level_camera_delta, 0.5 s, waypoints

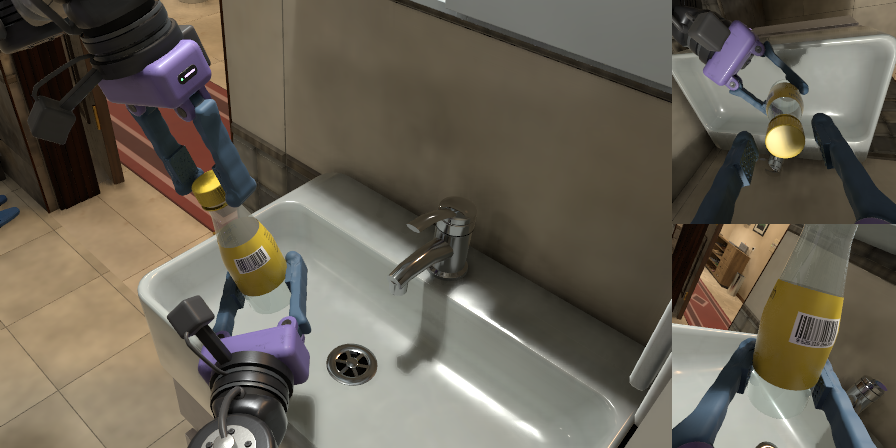R -55 445 450, 1 0 100, 94 -34 -1, 46. L -98 324 446, 34 94 0, -77 28 57, 52. Camera 1401, 2 64 77, 100 -3 0

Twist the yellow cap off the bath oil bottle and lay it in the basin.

R500500500500500500490 L500500500536598499500
